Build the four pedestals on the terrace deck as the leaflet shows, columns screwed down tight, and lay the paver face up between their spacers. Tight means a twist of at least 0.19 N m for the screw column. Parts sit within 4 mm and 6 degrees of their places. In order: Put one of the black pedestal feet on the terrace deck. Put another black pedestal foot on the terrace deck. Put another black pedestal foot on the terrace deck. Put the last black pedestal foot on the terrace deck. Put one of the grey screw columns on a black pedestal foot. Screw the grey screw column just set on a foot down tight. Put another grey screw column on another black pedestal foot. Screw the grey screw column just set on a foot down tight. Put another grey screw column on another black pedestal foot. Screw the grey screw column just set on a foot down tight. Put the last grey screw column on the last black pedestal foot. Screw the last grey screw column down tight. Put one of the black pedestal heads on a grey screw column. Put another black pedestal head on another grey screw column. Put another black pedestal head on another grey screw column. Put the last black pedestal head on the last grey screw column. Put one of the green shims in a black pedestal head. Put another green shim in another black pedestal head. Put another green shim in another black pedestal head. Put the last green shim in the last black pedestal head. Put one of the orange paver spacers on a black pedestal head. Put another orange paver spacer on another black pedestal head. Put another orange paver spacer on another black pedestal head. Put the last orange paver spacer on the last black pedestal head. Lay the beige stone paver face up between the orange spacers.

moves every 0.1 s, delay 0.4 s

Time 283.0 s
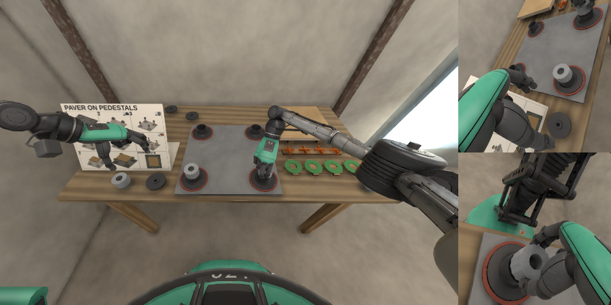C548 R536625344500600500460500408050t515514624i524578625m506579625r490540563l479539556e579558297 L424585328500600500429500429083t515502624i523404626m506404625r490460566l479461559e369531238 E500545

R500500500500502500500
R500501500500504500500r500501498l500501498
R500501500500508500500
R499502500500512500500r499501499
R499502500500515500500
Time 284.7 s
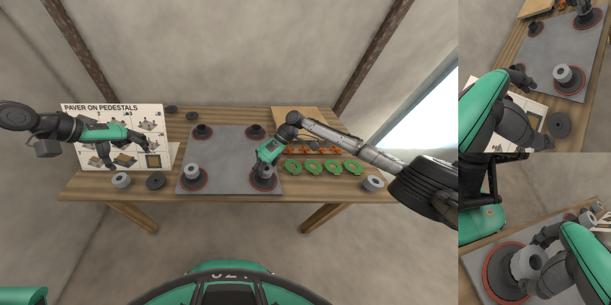C548 R536625344500600500412500452050t516513625i524577625m506578625r490543556l479541551e593560288 L424585328500600500429501429083t515502624i523404626m506404625r490460566l479461559e369531238 E500545

R501502499500520500500
R501502500500520500500
R501502500500520500500
R501502500500520500500
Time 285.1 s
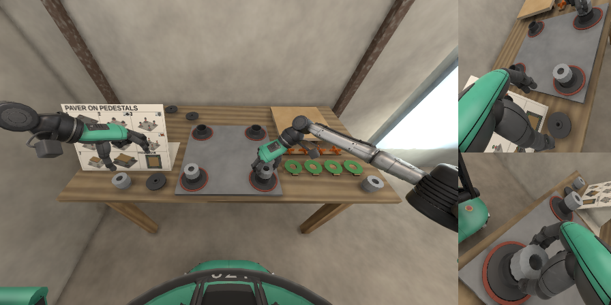C548 R536625344500600500402500478050t516513625i524577625m506578625r490543556l479541551e599560282 L424585329500600500429501429083t515502624i523404626m506404625r490460566l479461559e369531238 E500545

R501502499500520500500e511494490
R501502499500520500500
R501502500500519500500
R501502500500519500500
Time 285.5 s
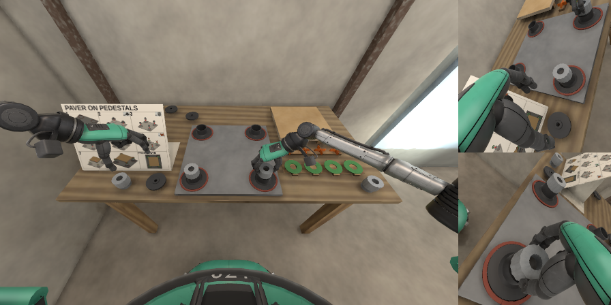C548 R536625344500600500400500507050t515513624i524577625m506579625r490543556l479541551e605560277 L424585329500600500429501429083t515502624i523404626m506404625r490460566l479461559e369531238 E500545

R501502500500520500500
R501502500500520500500
R501502500500520500500
R501502500500520500500
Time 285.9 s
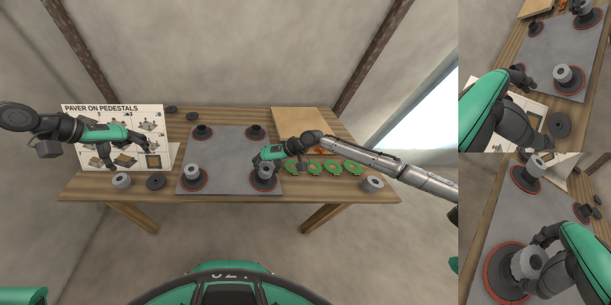C548 R536625344500600500406500535050t515513624i524577625m506578625r490543556l479541551e609558273 L424586329500600500429501429083t515502624i523404626m506404625r490460566l479461559e369531238 E500545

R501502499500520500500
R501502499500520500500
R501502500500520500500
R501503500500519500500
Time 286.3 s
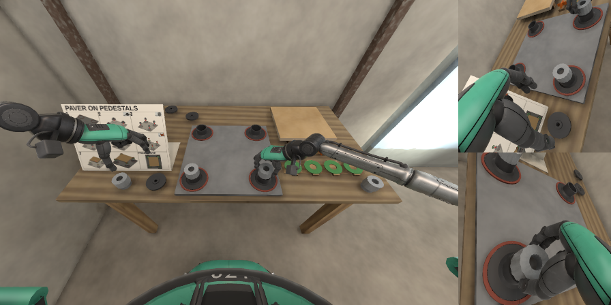C548 R536625344500600500420500560050t515513624i524577625m506578625r490543556l479541551e611557270 L424586329500600500429501429083t515502624i523404626m506404625r490460566l479461559e369531238 E500545

R500503499500519500500
R500502499499520500500
R500502499499520500500
R500503499500520499500e494508502
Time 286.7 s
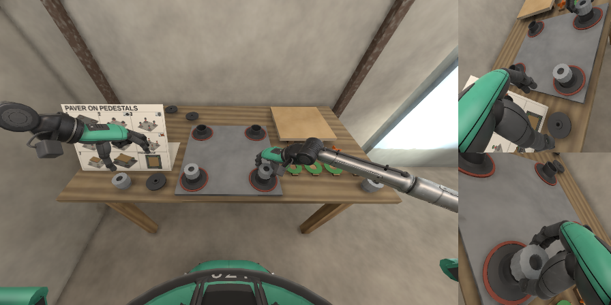C548 R536625344500600500441500580050t515513624i524577625m506578625r490543556l479541551e611559268 L424586329500600500429500429083t515502624i523404626m506404625r490460566l479461559e369531238 E500545

R500502499500520499500
R500502499500520500500
R500502499500520500500
R500502499500520500500
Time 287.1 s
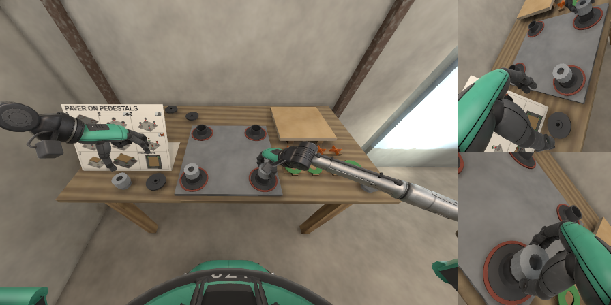C548 R536625344499600500465500594050t515513624i524577625m506579625r490543556l479541551e610563267 L424586329500600500429500429083t515502624i523404626m506404625r490460566l479461559e369531238 E500545

R500502499499520499500
R500502499499520499500
R500502498500520500500
R500502498500519500500
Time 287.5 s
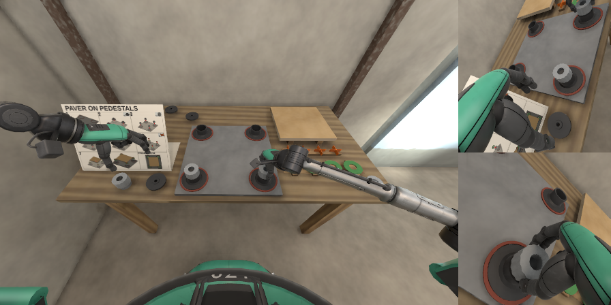C548 R536625344499600500493499600050t515513624i524577625m506579625r490543556l479541551e607566269 L424586329500600500429500429083t515502624i523404626m506404625r490460566l479461559e369531238 E500545

R500502498499519500500e486509508
R500502499499520499500
R500503498500520499500
R500503498500520500500
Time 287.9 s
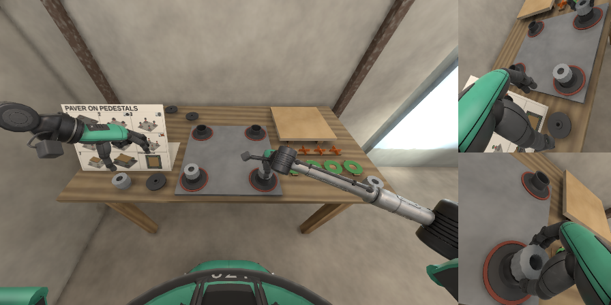C548 R536626344500600500522500598050t515513624i524577625m506579625r490543556l479541551e602571271 L424586329500600500429500429083t515502624i523404626m506404625r490460566l479461559e369531238 E500545

R500503498499520500500
R499503498499520499500
R499503498499520499500
R499502498499518500500e484506507
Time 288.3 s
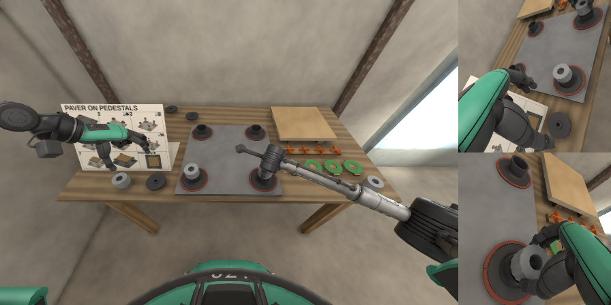C548 R536625344500600501548499588050t515514624i524578625m506579625r490543556l479541551e596575274 L424586329500600500429500429083t515502624i523404626m506404625r490460566l479461559e369531238 E500545

R500503498499516500500
R500503498500514500500
R499503498500511500500
R499503498499506500500
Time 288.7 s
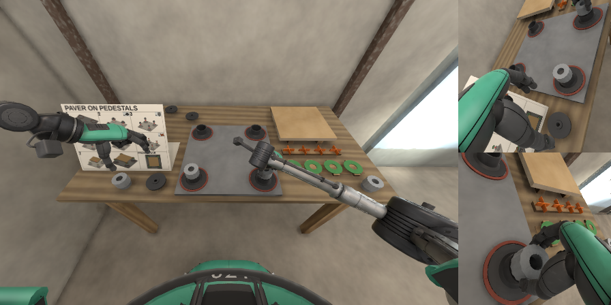C548 R536625344500600501571500570050t515514624i524578625m506579625r490543556l479541551e588579276 L424585329500600500429500429083t515502624i523404626m506404625r490460566l479461559e369531238 E500545

hold
R499503498499501500500
hold
hold
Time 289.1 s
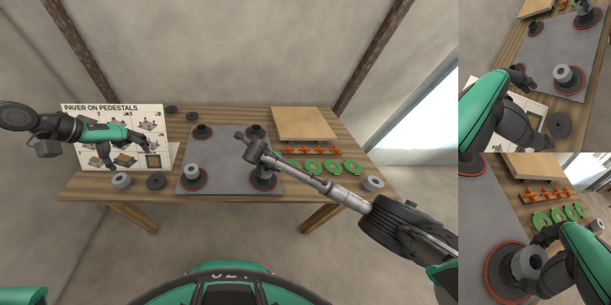C548 R536625344500600501584500554050t515514624i524578625m506579625r490543556l479541551e583580278 L424585329500600500429500429083t515502624i523404626m506404625r490460566l479461559e369531238 E500545

R499502498t501518497i498491498m501491498
R499501498t499500500i500499500m500499500
Rt500499500i500501500m500501500
Rt500498500i500501500m499501500
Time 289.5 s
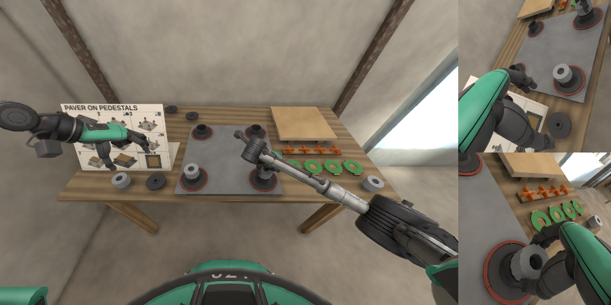C548 R536625344500600500585500552051t515513624i524578625m506580625r490543556l479541551e582581278 L424585329500600500429500429083t515502624i523404626m506404625r490460566l479461559e369531238 E500545

R499500499t500498500i500501500m500501500
Rt500497500i500502500m500502500
Rt500493500i499507500m500508500r500500503l500500502
Rt500490500i499514500m500514500r500499504l500499503
R501499500i499510500m500510500r500497504l500498506
Rt500496500i500504500m500503500r500498505
Rr500500504l500500503
Rr500500504l500500502
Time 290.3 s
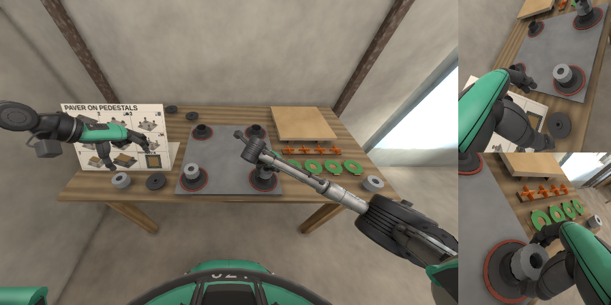C548 R536625344500600500585500552060t515509624i524583626m506585625r490542557l478541552e582581279 L424585328500600500429500429083t515502624i523404626m506404625r490460566l479461559e369531238 E500545

R500500500500499500500
R500500500500496500500r500500502
R500499499500492500500l501500501
R500499499500485500500
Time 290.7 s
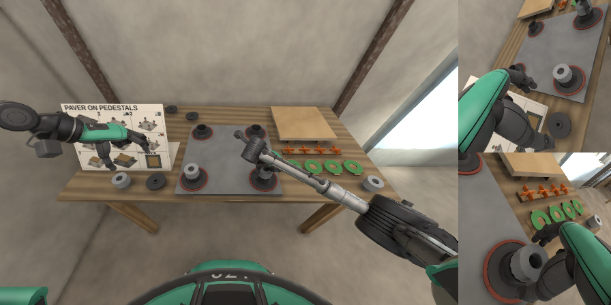C548 R536625344500600500585500552077t515501625i524593626m506593626r490540563l478539557e582581278 L424585329500600500429500429083t515502624i523404626m506404625r490460566l479461559e369531238 E500545

R500500500500479500500
R500500500500474500500e524488493
R500500500500470500500
R501500499500469500500
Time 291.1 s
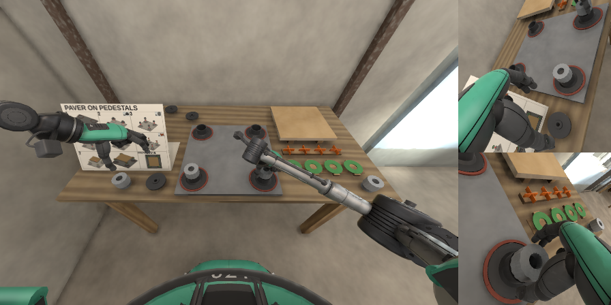C548 R536625344500600500582500557077t515501625i524593626m506593626r490540566l478539559e584580278 L424585328500600500429500429083t515502624i523404626m506404625r490460566l479461559e369531238 E500545

R501500499500469501500
R500500500500468501500
R500499500500468501500e523481491
R500499500501469501500
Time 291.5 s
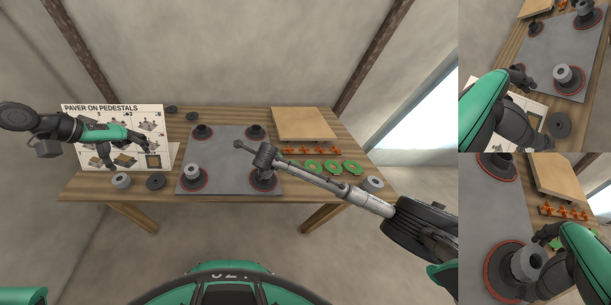C548 R536625344500600500556500583077t515501625i524593626m506593626r490540566l479539559e593576275 L424585329500600500429501429083t515502624i523404626m506404625r490460566l479461559e369531238 E500545

R500499501501469501500
R501500500500469500500
R501499501500469500500
R500499501500468501500
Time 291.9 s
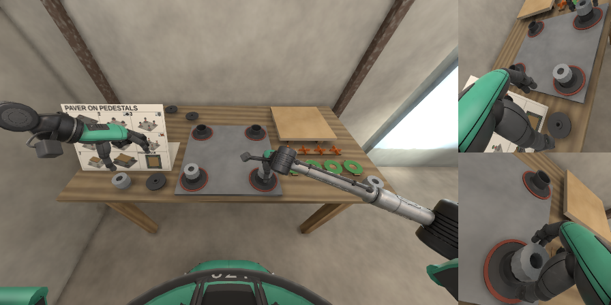C548 R536626344501600499512501599077t515501625i524593626m506593626r490540566l479539559e603569270 L424586329500600500429500429083t515502624i523404626m506404625r490460566l479461559e369531238 E500545

R500500501500468501500
R501500501500469501500
R501499501499469501500
R500499501499469501500
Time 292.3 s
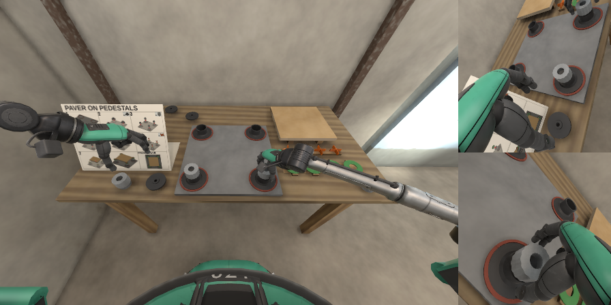C548 R536626344501600500467500594077t515501625i524593626m506593626r490540566l479539559e610563268 L424585329500600500429500429083t515502624i523404626m506404625r490460566l479461559e369531238 E500545

R499499500500469501500
R500499500500468500500
R501499500500468500500
R500499500500468500500
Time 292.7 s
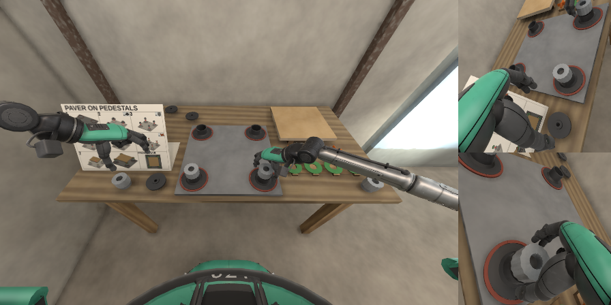C548 R536626344500600500428500569077t515501625i524593626m506593626r490540566l479539559e611558269 L424585329500600500429500429083t515502624i523404626m506404625r490460566l479461559e369531238 E500545

R500500500500469500500
R500500501500469500500e482502520
R499500501500468500500
R499499501500468500500
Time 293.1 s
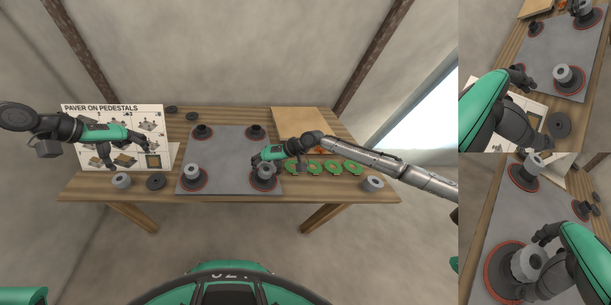C548 R536625344500600500404500529077t515501625i524593626m506593626r490540566l479539559e608558274 L424585329500600500429500429083t515502624i523404626m506404625r490460566l479461559e369531238 E500545

R500500500500469500500
R501500500500469500500
R500500499500469499500
R500499500500469499500
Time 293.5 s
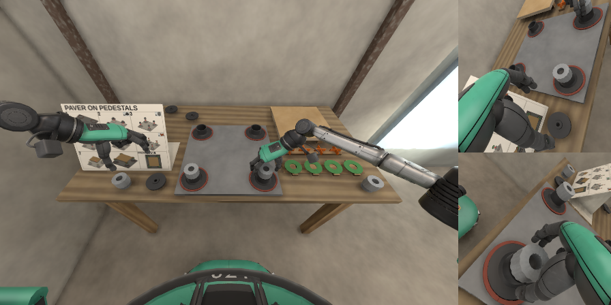C548 R536625344500600500401500483077t515501625i524593626m506593626r490540566l479539559e601559282 L424585328500600500429500429083t515502624i523404626m506404625r490460566l479461559e369531238 E500545

R500500500500469499500e474493518
R500500500500472499500
R500499500500476499500
R500500500500482500500
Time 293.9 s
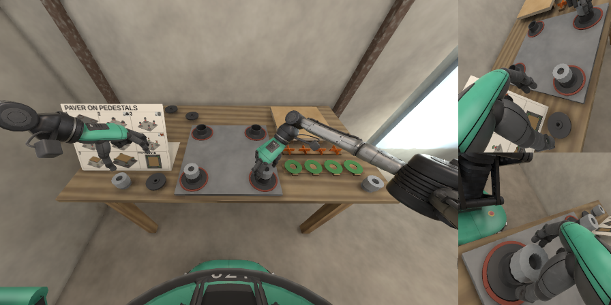C548 R536625344499600500419500441077t515501625i524593626m506593626r490540566l479539559e591560290 L424585329500600500429500429083t515502624i523404626m506404625r490460566l479461559e369531238 E500545

R500500500500488500500
R500500500500494499500
hold
hold
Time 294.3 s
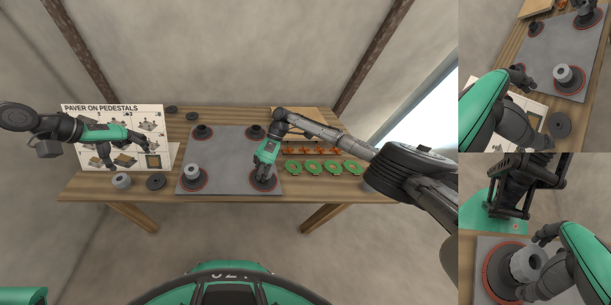C548 R536625344500600500450500413077t515501625i524593626m506593626r490540566l479539559e581558296 L424586329500600500429500429083t515502624i523404626m506404625r490460566l479461559e369531238 E500545

hold
Rt500504500i500496500m500495500
hold
Rt500504500m500495500
